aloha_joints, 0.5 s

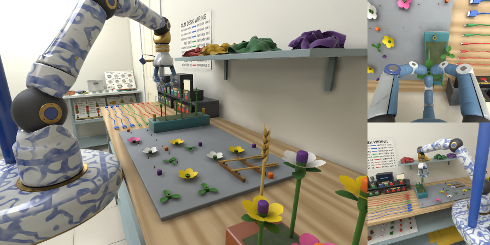R joints -31 31 10 71 -5 80 -19, 476 317 214, -1 -1 -100, 51 86 -1, 9, tips 0 -13 132, 11 6 132, -11 6 132. Torso joints 538. Base. Camera 177 -592 323, 38 88 -28, 92 -40 -3
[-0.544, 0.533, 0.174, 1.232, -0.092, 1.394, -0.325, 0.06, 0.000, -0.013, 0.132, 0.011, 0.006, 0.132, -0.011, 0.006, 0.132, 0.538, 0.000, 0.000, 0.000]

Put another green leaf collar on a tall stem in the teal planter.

[-0.542, 0.536, 0.176, 1.248, -0.094, 1.374, -0.332, 0.00, 0.000, -0.011, 0.131, 0.008, 0.005, 0.130, -0.008, 0.005, 0.130, 0.538, 0.000, 0.000, 0.000]
